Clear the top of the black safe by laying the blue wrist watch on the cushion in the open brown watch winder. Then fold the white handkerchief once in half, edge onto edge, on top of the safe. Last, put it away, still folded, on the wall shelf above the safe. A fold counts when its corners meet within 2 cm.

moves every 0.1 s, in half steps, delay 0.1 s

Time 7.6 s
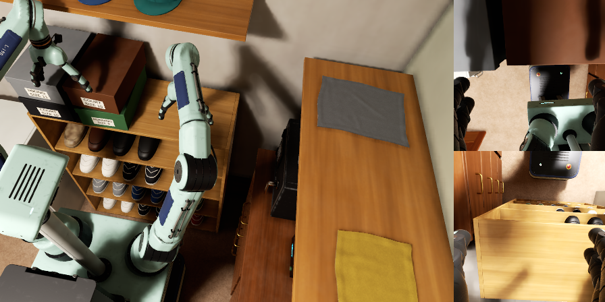C558 R480735439500600500401500516153t500408677i515590678m485590678e494686354 L369719457500600500599500484152t500592677i515409678m485409678e338685382

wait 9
R503500500500502500500
R519500499504510495500t500502500i500499500m500499500
R538500497507518490500t500505502i500496501m500496501
R552500497511526487500t500501500i500499500m500499500
R560500498509532486500t500503500i500497500m500497500
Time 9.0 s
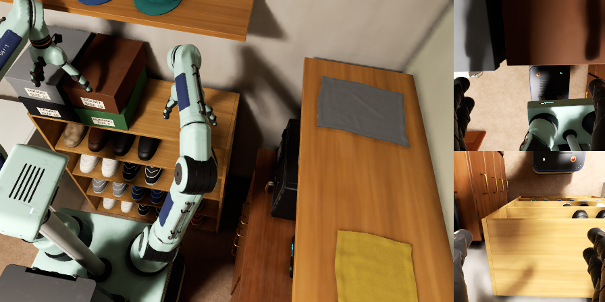C558 R485735439505600503403504525153t500411678i515588679m485588679e494686352 L369719457500600500599500484152t500592677i515409678m485409678e338685382

R566500499511534485500t500505499i500494499m500494499
R566500499511532485500t500509499i500491499m500491499
R565500497513532483500t500510499i500490499m500490499
R563500498513534483500t500503501i500498501m500498501
R563502498511534485500t500510502i500492502m500492502
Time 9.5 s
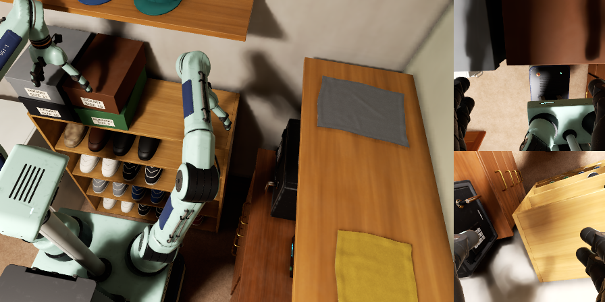C558 R504736439522597510419513557133t500421677i515577678m485577678e495685345 L369719457500600500599500484152t500592677i515409678m485409678e338685382

R563502498510532483500t500497500i500497500m500497500
R563502498511532482500t500501499i500493499m500493499
R563500498513534483500t500501499i500494499m500494499
R563500498511534485500t500507499i500491499m500491499
R564500500511532485500t500510500i500490500m500490500
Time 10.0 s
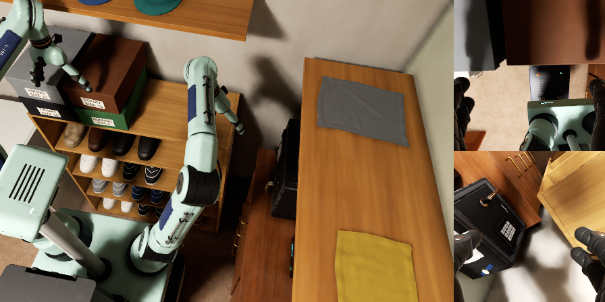C558 R522736438539592510442516580121t500425677i515568678m485568678e496686344 L369719457500600500599500484152t500592677i515409678m485409678e338685382

R564502500511532482500t500510499i500489500m500489500
R563502498511532482500t500509500i500495500m500495500
R563502498511532485500t500507500i500495500m500495500
R564500500511534485500t500507500i500494500m500494500
R566502501511534482500t500508500i500495500m500495500
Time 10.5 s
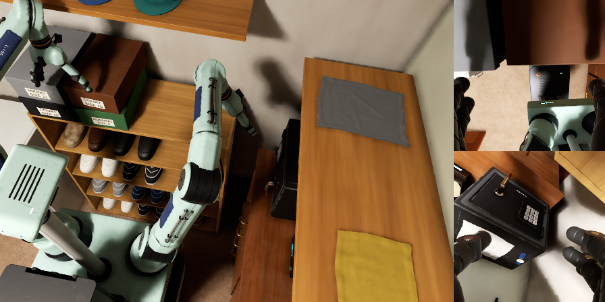C558 R538736438552585506468514594099t500437677i515559678m485559678e497686345 L369719457500600500599500484152t500592677i515409678m485409678e338685382

R564502503511532482500t500509500i500494500m500494500
R564500500511532485500t500509500i500493500m500493500
R564500500511532485500t500507500
R564502500511532482500t500507498i500492497m500492497
R564502500511534482500t500508493i500491492m500491492
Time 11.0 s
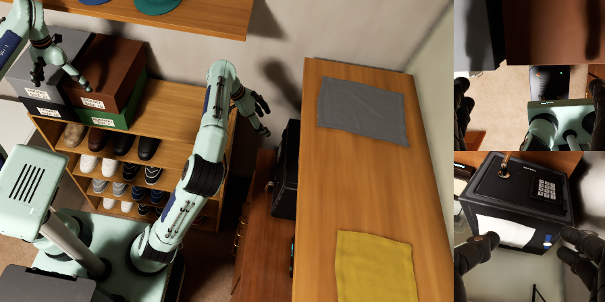C558 R557736438566575494503505600076t500450676i515548678m485548678e499688354 L369719457500600500599500484152t500592677i515409678m485409678e338685382

R564502500511534485500t500510488i500491490m500491490
R563502501511532485500t500506491i500494491m500494491
R553502501509526486500t500504493i500496493m500496493
R540500500506520488500t500502496i500496492m500496492
R520500500i500496494m500496494
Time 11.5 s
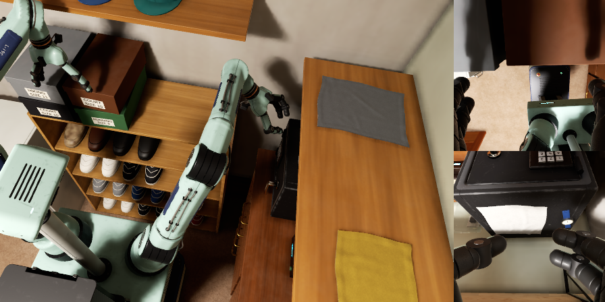C558 R571737438571568483528495596055t500460665i515537665m485537665e500691362 L369719458500600500599500484152t500592677i515409678m485409678e338685382

R506500501t500501497
Rt500502497
R500498500502500499500t500504498
R500500500t500503502i500497499m500497499
Rt500499501i500500499m500500499
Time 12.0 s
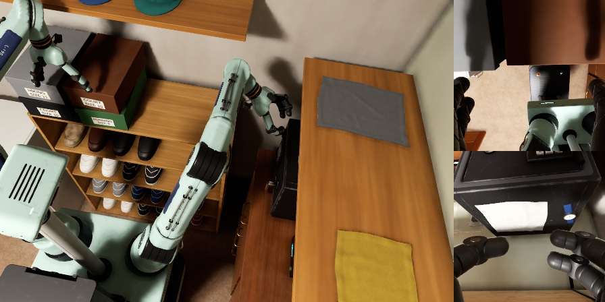C558 R573736438572567482530493595047t500464660i515534660m485534660e501692364 L369719457500600500599500484152t500592677i515409678m485409678e338685382

R503502500t500500498
R516508505500496500500
R535518514502492499500
R557530520503488498500
R575538527506486498500
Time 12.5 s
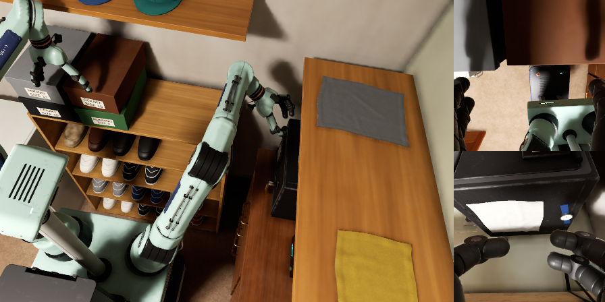C558 R578739440573567485527492596047t500465659i515534660m485534660e502693365 L369719457500600500599500484152t500592677i515409678m485409678e338685382

R583542531508484497500
R585544534509482496500
R586544533509480496500
R585544532508480497500
R585542532508480497500
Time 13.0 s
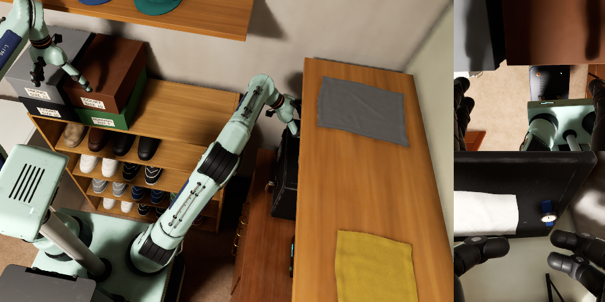C558 R600750448576565499512486598047t500465659i515534660m485534660e509698368 L369719457500600500599500484152t500592677i515409678m485409678e338685382

R586542533508480494500
R584542533508480494500e545534507
R576540529508482497500
R561534519506488498500
R542530514505492496500
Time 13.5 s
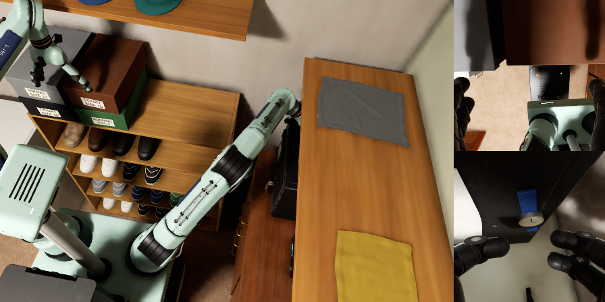C558 R623762457577563515497481598047t500465659i515534660m485534660e521708373 L369719457500600500599500484152t500592677i515409678m485409678e338685382

R528526511
R520522507
R512514503
hold
hold
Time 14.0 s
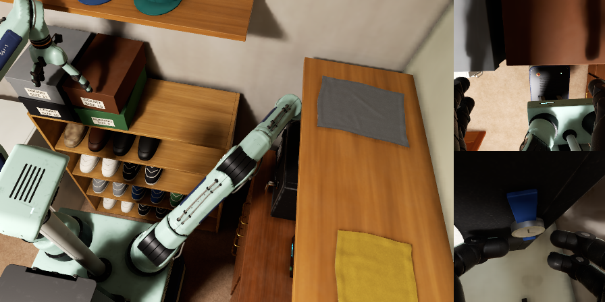C558 R628767459577561517494480598047t500465659i515534660m485534660e524711374 L369719457500600500599500484152t500592677i515409678m485409678e338685382

R499500498
hold
R503504500
R504508502
R504510502
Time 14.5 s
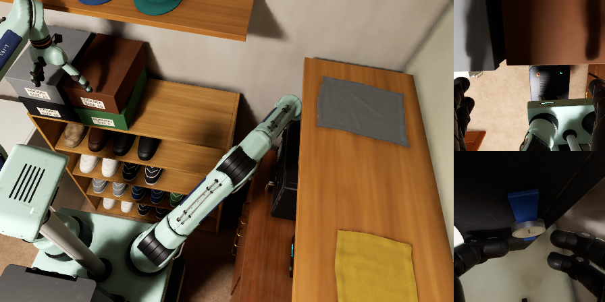C558 R628768459577561517494480598047t500465659i515534660m485534660e524712375 L369719457500600500599500484152t500592677i515409678m485409678e338685382

R503512500
R503512500
R500498500
hold
hold
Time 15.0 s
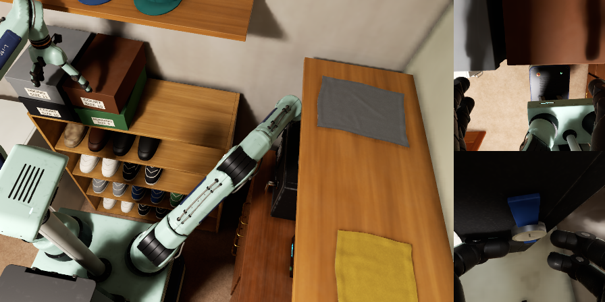C558 R628768459577561517494480598047t500465658i515534660m485534660e524712375 L369719457500600500599500484152t500592677i515409678m485409678e338685382

R500500500
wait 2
Rt500501500i500498500m500498500
Rt500500501i500500501m500500501
Rt500502500i500498500m500498500
Rt500504498i500497499m500497499
Ri500496499m500496499
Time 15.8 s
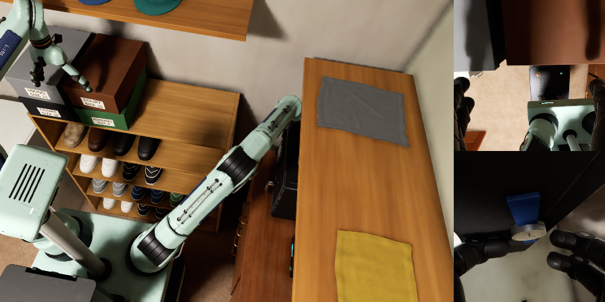C558 R628768459577561517494480598044t500466658i515532660m485532660e524712375 L369719457500600500599500484152t500592677i515409678m485409678e338685382

Rt500505498i500495499m500495499
Rt500502500i500497500m500497500
R500500500t500503500i500497500m500497500
Rt500503500i500497500m500497500
Rt500498502i500501501m500501501
Rt500501502i500498501m500498501
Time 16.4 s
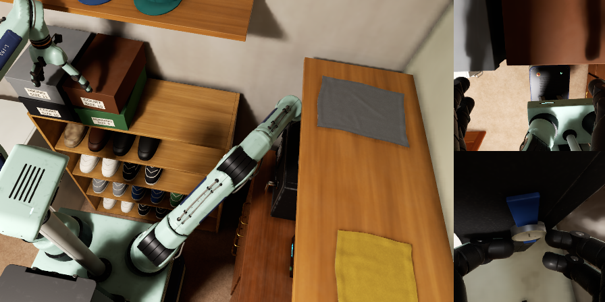C558 R628768459577561517494480598033t500472657i515527659m485527659e524712375 L369719457500600500599500484152t500592677i515409678m485409678e338685382

R500502500t500499501i500500501m500500501
Rt500502500i500498500m500498500
Rt500504498i500496499m500496499
Rt500505498
Ri500496499
Rt500503499i500496499m500497499
hold
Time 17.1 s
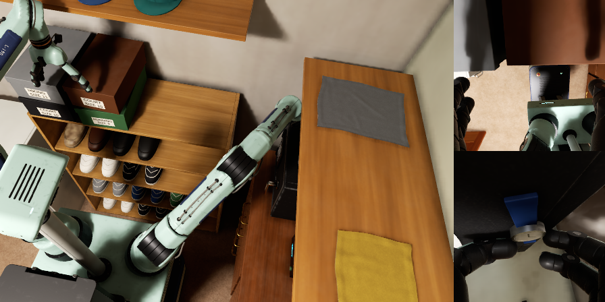C558 R628769459577561517494479598027t500475657i515525659m485523659e524712375 L369719457500600500599500484152t500592677i515409678m485409678e338685382

Rt500503500
Ri500495499m500498500
R496502498500500503500t500503499
R483502497499504508500t500503499
R472502496498510514500t500504499i500494499m500499500
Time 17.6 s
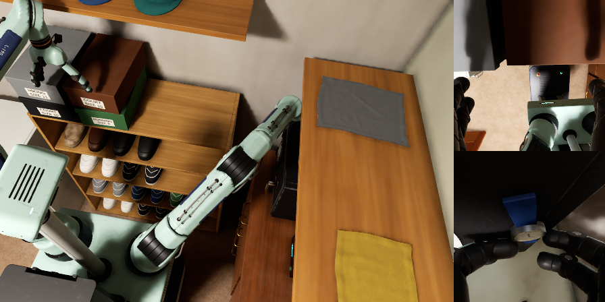C558 R628769459577562517495479598024t500476658i515524660m485520659e524712375 L369719457500600500599500484152t500592677i515409678m485409678e338685382

R462502496499512518500m500499500
R458502494500514520500
R457502492499516523500t500504498m500499500
R455502493499516523500m500499500
R455502493499514523500
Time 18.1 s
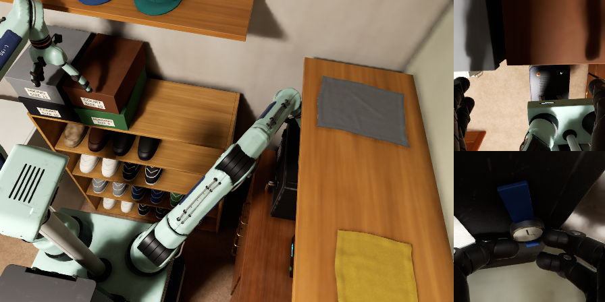C558 R618769457567573509509480598023t500476658i515524660m485519658e523712377 L369719457500600500599500484152t500592677i515409678m485409678e338685382

R457502492498514521500
R457502492498514521500t500503499i500495499
R458502494499516523500m500501501
R458502494499516523500t500502499
R460502492498514521500i500496499
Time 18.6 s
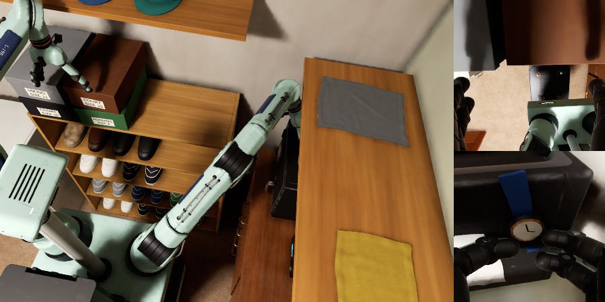C558 R606769455552585501525484595022t500476658i515524660m485519659e521713380 L369719457500600500599500484152t500592677i515409678m485409678e338685382

R468502494497510517500
R478502497498508511500t500502499i500497499m500501500
R489502498t500501499
R496502498500502503500
hold
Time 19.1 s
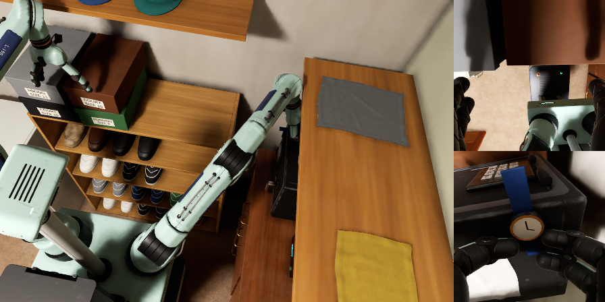C558 R599770454541591496535488593023t500476658i515523660m485520659e521714383 L369719457500600500599500484152t500592677i515409678m485409678e338685382

Rt500502499
Ri500498500
Rt500501500i500499500
R500500500t500499500i500501500
R497500500500500503500m500501500
R493500500501498504500
R490498503499498506500
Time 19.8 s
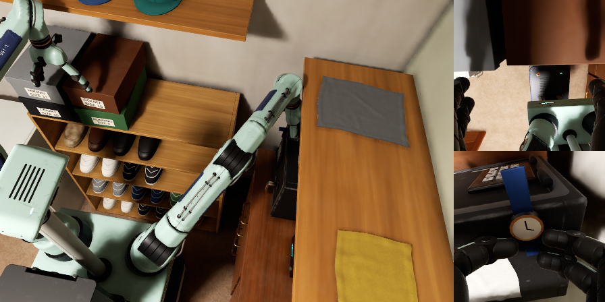C558 R598770454539592496535489593025t500475658i515524660m485520659e521715383 L369719457500600500599500484152t500592677i515409678m485409678e338685382

R487494502499498508500t500498500i500502500m500502500
R487494502499498508500t500495500i500506500m500507500
R488496501500500507500t500491501i500509500m500511500
R491498502499500506500i500507500
R496498501
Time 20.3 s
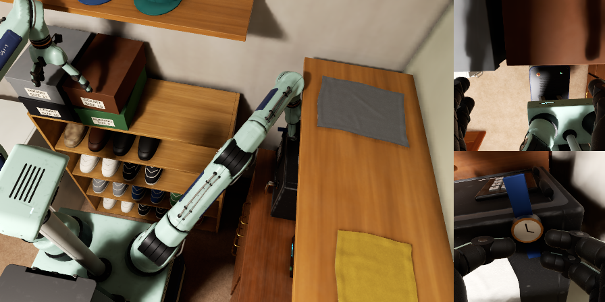C558 R595769454533594496535491593035t500471658i515529660m485526659e521716384 L369719457500600500599500484152t500592677i515409678m485409678e338685382

Ri500501500m500503501
hold
hold
hold
R497500500
R496500498501500502500
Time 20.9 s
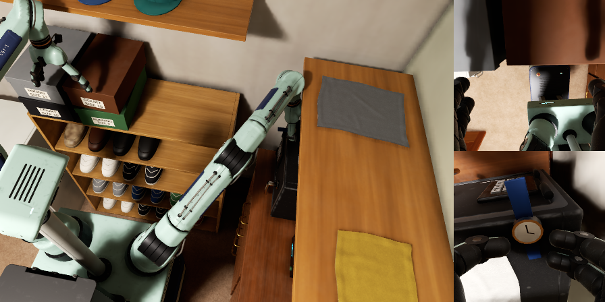C558 R594769454532595496535492593045t500466659i515533660m485533660e521717385 L369719457500600500599500484152t500592677i515409678m485409678e338685382

R494500499501500504500
R494502499
R496504501500500503500
R496504501
R497506500
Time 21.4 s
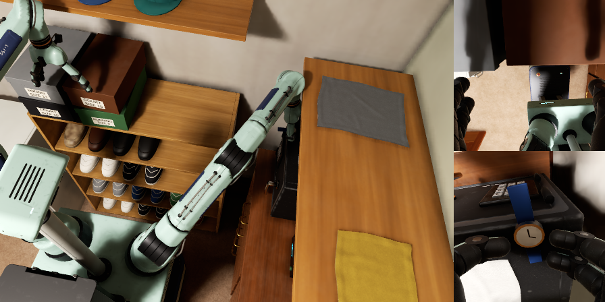C558 R593770454530595496535493593045t500466659i515533660m485533660e521717385 L369719457500600500599500484152t500592677i515409678m485409678e338685382

R500508500
R500510500
R500500500t500498500
Rt500502499i500498500m500498499
Rt500504499i500497500m500497499
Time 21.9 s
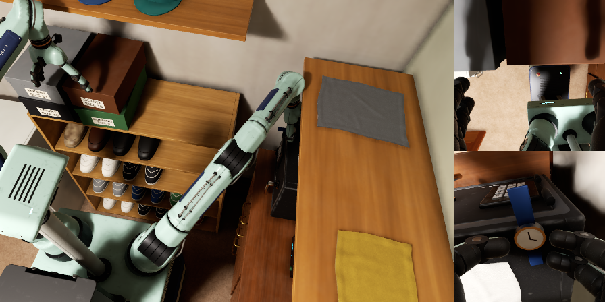C558 R593770454530595496535493593045t500465659i515532660m485532660e522717385 L369719457500600500599500484152t500592677i515409678m485409678e338685382

Rt500506498i500496499m500496498
Rm500497499
hold
Rt500497501i500502501m500502501
Rt500495501i500504501m500504501
R499502498
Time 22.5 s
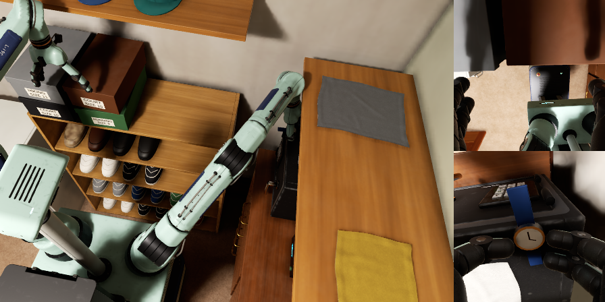C558 R593770454530595496535493593036t500470657i515529659m485529659e522717385 L369719457500600500599500484152t500592677i515409678m485409678e338685382

Rt500498501
R500504500t500503501i500500501m500499501
Rt500502501i500496501m500496501
Rt500504500m500495500
R500502500t500505500i500496501m500495500
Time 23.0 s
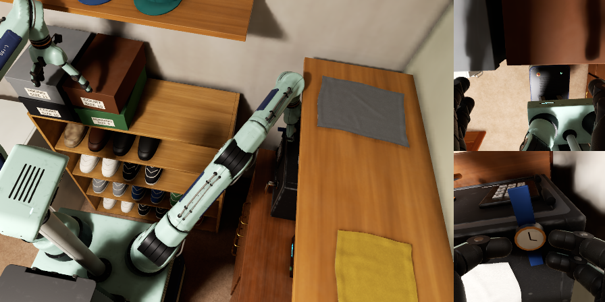C558 R593770454530595496535493593041t500468659i515531659m485531660e522716384 L369719457500600500599500484152t500592677i515409678m485409678e338685382

Ri500495501m500495500
Rm500495500
Rt500502500i500495500m500495500
Rt500498500i500501500m500495500
R500502500i500501500m500495500
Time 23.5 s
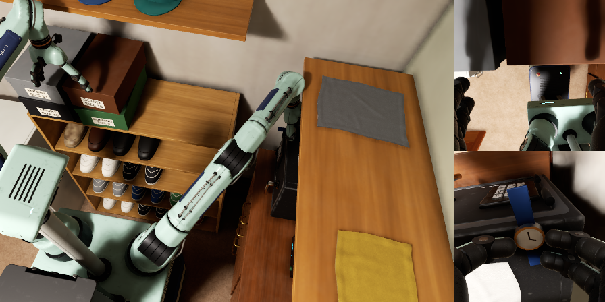C558 R593770454530595497535492593031t500472659i515527660m485524660e521716384 L369719457500600500599500484152t500592677i515409678m485409678e338685382

Ri500501500m500495500
Rm500495500
Rm500495500
Rm500495500
Rm500495500
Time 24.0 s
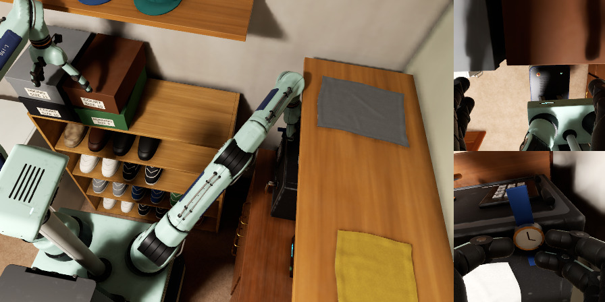C558 R593770454530595496535493593029t500470659i515527660m485517660e521716384 L369719457500600500599500484152t500592677i515409678m485409678e338685382

Rm500495500
Rm500495500
Rm500495500
Rt500503499m500501500
Rt500506499i500498500m500500499
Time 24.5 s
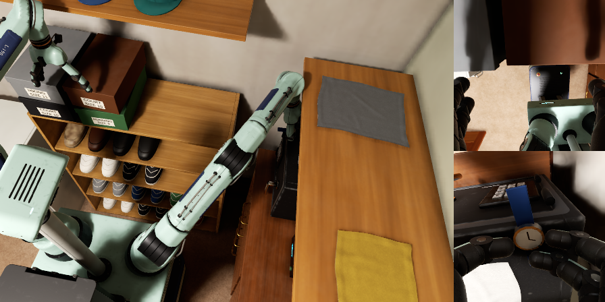C558 R593770454530595496535493593026t500470659i515527660m485509660e521716385 L369719457500600500599500484152t500592677i515409678m485409678e338685382

Rt500507498i500497499m500499499
Rt500505499
Ri500496500
hold
hold
Ri500496499
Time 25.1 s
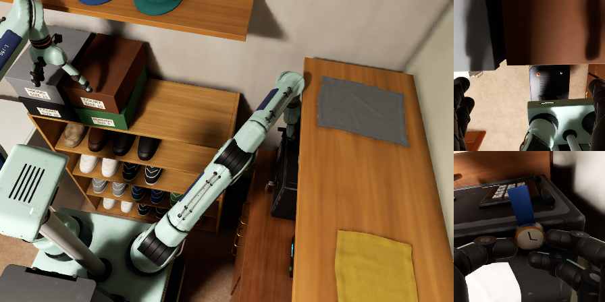C558 R593770454530595496535493593021t500475659i515527660m485508659e521716385 L369719457500600500599500484152t500592677i515409678m485409678e338685382

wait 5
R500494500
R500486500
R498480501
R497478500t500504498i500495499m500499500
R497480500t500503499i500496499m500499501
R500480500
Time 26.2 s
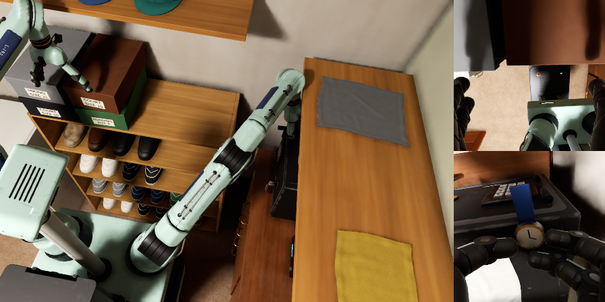C558 R592767454530595496535493593020t500475659i515527660m485508659e521717386 L369719457500600500599500484152t500592677i515409678m485409678e338685382

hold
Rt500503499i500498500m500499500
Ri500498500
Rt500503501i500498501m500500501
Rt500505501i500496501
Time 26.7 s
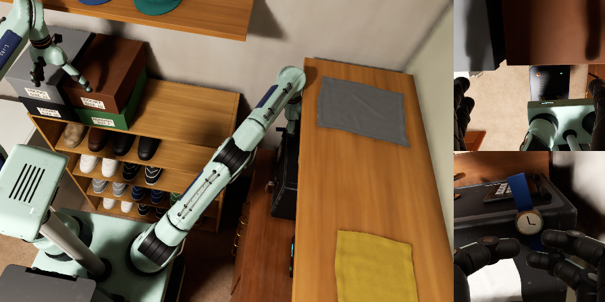C558 R592765454530595496535493593013t500479658i515522659m485507659e521717387 L369719457500600500599500484152t500592677i515409678m485409678e338685382

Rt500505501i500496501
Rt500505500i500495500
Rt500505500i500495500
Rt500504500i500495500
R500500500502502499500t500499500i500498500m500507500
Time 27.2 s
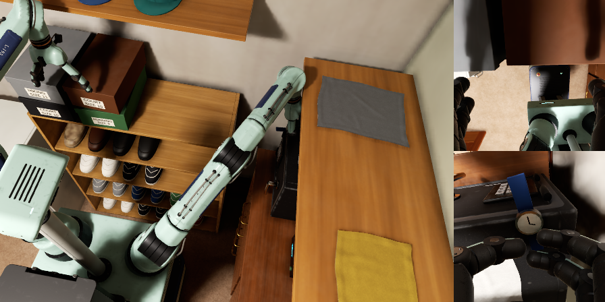C558 R592765454530595496535493593003t500486659i515516660m485507660e521717387 L369719457500600500599500484152t500592677i515409678m485409678e338685382

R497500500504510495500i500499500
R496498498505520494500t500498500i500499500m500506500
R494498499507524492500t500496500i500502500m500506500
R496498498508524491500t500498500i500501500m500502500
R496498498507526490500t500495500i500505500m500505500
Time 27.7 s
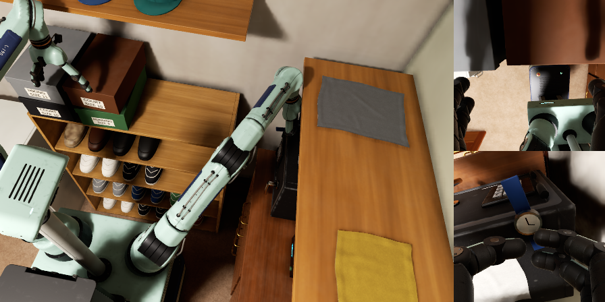C558 R592765454534594496547487587009t500483659i515515660m485515660e519713384 L369719457500600500599500484152t500592677i515409678m485409678e338685382

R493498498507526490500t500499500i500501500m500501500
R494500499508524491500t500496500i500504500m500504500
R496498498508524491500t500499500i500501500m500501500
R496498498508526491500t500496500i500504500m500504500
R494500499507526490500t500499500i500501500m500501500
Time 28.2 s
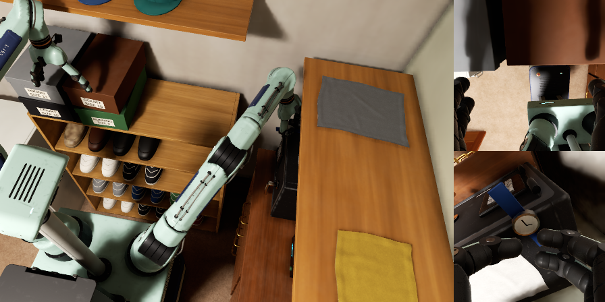C558 R591764453540591494563477574017t500480659i515519660m485519660e516710382 L369719457500600500599500484152t500592677i515409678m485409678e338685382

R494500499507526490500t500496500i500504500m500504500
R494498499508524491500t500494500i500507500m500507500
R494498499507524492500t500490501i500510500m500510500
R496498498506526491500t500489500i500511500m500511500
R496500501507526490500t500491500i500508500m500509500
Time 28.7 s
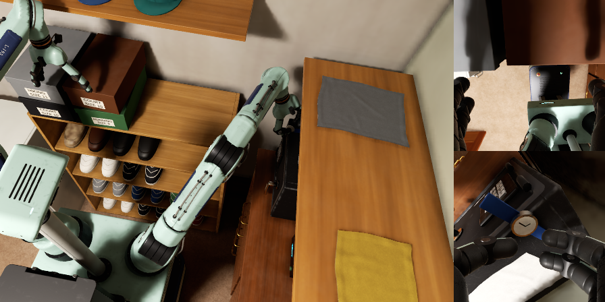C558 R590764453546588491576467556030t500473659i515526660m485525661e514709383 L369719457500600500599500484152t500592677i515409678m485409678e338685382

R494502499508524491500t500495500i500505500
R496508498505518494500
R496514498502510496500
R497520500
R497518500
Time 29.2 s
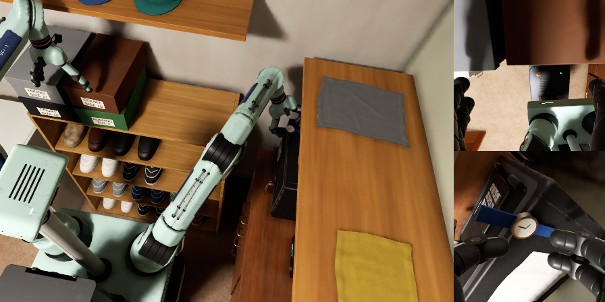C558 R589765453550586486582459539047t500464659i515534660m485534661e512708384 L369719457500600500599500484152t500592677i515409678m485409678e338685382

hold
hold
R499502498
R499506498502500499500
R500510500503500498500
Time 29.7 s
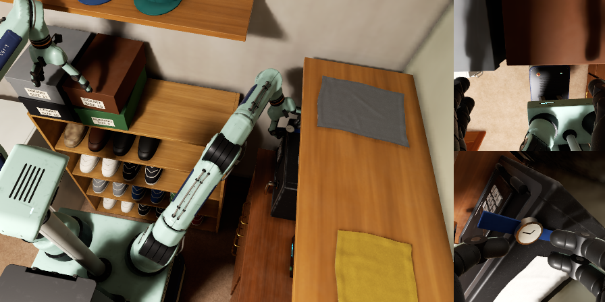C558 R588768452550586486582458539047t500464659i515534660m485534661e512708383 L369719457500600500599500484152t500592677i515409678m485409678e338685382

R501512502
R501514502
R502514503
R505510504t500501500m500499500
R505508504i500498499
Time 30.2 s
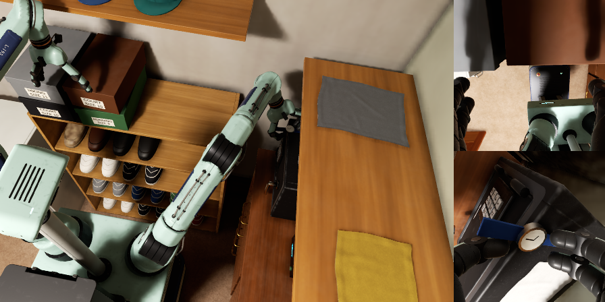C558 R589771453551585487582457539048t500464659i515534660m485534661e512708383 L369719457500600500599500484152t500592677i515409678m485409678e338685382

Rt500503499i500496499m500498499
R502506503
hold
hold
hold
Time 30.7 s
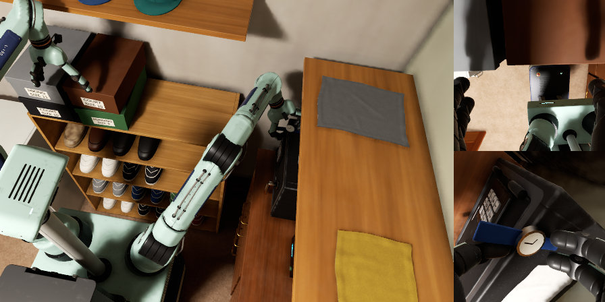C558 R589772454551585488581457539044t500466658i515534659m485533660e513709384 L369719457500600500599500484152t500592677i515409678m485409678e338685382

hold
hold
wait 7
R502502499506500491500i500498500
R502502499513500483500i500499500
R499498498516500481500t500499500i500501501m500501500
